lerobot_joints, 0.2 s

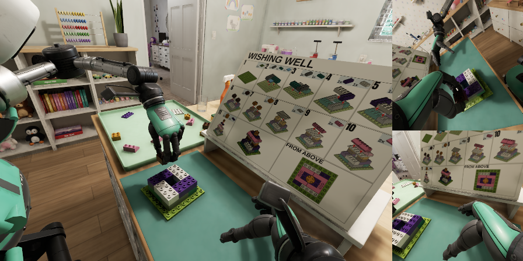R joints 92 108 -85 125 -52 32 -172, 463 -292 63, 0 70 -72, 100 0 0, 96, tips 15 -12 123, 21 106 124, 4 106 125, -13 107 122, -28 104 102. L joints 122 36 -96 112 112 -53 -19, 443 -43 94, 0 1 -100, 1 100 1, 26, tips 15 -25 124, 24 -66 126, 6 -66 125, -11 -43 56, -22 -42 51. Torso joints 107. Camera 222 -382 393, 63 62 -48, 72 -70 4
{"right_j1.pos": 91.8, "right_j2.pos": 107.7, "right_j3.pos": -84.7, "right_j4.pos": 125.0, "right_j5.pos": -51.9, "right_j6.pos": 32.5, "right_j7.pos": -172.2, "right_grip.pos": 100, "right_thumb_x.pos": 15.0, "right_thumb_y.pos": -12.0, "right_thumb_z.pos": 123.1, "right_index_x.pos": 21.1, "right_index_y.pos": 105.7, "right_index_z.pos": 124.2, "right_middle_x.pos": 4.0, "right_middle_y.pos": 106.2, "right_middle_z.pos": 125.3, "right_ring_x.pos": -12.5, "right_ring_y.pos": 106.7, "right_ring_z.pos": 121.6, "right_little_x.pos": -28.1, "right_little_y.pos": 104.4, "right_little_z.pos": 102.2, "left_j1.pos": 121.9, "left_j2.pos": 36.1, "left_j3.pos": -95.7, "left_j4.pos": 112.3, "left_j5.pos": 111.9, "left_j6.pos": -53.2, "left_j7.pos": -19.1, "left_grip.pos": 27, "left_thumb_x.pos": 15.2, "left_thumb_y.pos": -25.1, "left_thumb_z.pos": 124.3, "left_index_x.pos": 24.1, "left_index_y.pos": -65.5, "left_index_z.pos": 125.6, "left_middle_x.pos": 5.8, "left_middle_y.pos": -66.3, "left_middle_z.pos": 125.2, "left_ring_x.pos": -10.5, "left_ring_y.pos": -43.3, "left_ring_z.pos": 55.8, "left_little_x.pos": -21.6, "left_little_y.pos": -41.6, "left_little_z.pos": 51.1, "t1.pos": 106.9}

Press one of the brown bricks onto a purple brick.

{"right_j1.pos": 91.3, "right_j2.pos": 107.1, "right_j3.pos": -85.7, "right_j4.pos": 124.6, "right_j5.pos": -51.9, "right_j6.pos": 31.8, "right_j7.pos": -172.8, "right_grip.pos": 100, "right_thumb_x.pos": 14.9, "right_thumb_y.pos": -11.9, "right_thumb_z.pos": 123.1, "right_index_x.pos": 21.1, "right_index_y.pos": 105.6, "right_index_z.pos": 124.3, "right_middle_x.pos": 3.9, "right_middle_y.pos": 106.2, "right_middle_z.pos": 125.3, "right_ring_x.pos": -12.6, "right_ring_y.pos": 106.7, "right_ring_z.pos": 121.6, "right_little_x.pos": -28.2, "right_little_y.pos": 104.3, "right_little_z.pos": 102.2, "left_j1.pos": 120.3, "left_j2.pos": 33.7, "left_j3.pos": -96.7, "left_j4.pos": 112.6, "left_j5.pos": 109.0, "left_j6.pos": -50.6, "left_j7.pos": -16.4, "left_grip.pos": 12, "left_thumb_x.pos": 18.1, "left_thumb_y.pos": -51.1, "left_thumb_z.pos": 115.4, "left_index_x.pos": 22.0, "left_index_y.pos": -51.2, "left_index_z.pos": 120.9, "left_middle_x.pos": 5.5, "left_middle_y.pos": -54.2, "left_middle_z.pos": 120.3, "left_ring_x.pos": -10.3, "left_ring_y.pos": -42.8, "left_ring_z.pos": 55.6, "left_little_x.pos": -21.2, "left_little_y.pos": -41.6, "left_little_z.pos": 51.2, "t1.pos": 111.5}
